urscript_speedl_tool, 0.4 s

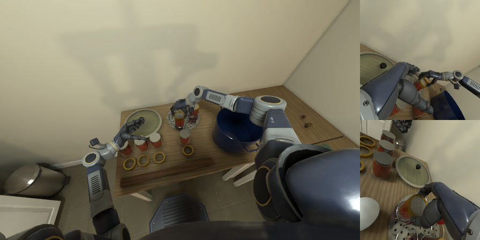R -3 614 516, -1 100 0, -96 -1 29, 63, tips 15 9 124, 23 86 126, 6 87 126, -10 43 56, -22 42 51. L -190 508 337, 96 7 26, 26 0 -96, 96, tips 15 12 123, 21 -105 124, 4 -106 125, -13 -107 121, -28 -103 103. Base. Camera 743, 0 79 61, 100 0 0

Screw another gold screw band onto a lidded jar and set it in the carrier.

speedl(in_tool([0.000, -0.002, 0.043, 0.00, 0.01, 0.00]), a=5) # right
rq_move(127) # right
set_thumb([0.000, 0.000, 0.000]) # right
set_index([0.000, 0.000, 0.000]) # right
set_middle([0.000, 0.000, 0.000]) # right
set_ring([0.000, 0.000, 0.000]) # right
set_little([0.000, 0.000, 0.000]) # right
speedl(in_tool([0.000, 0.000, 0.000, 0.00, 0.00, 0.00]), a=5) # left
rq_move(0) # left
set_thumb([0.000, 0.000, 0.000]) # left
set_index([0.000, 0.000, 0.000]) # left
set_middle([0.000, 0.000, 0.000]) # left
set_ring([0.000, 0.000, 0.000]) # left
set_little([0.000, 0.000, 0.000]) # left
set_base([0.000, 0.000, 0.000])
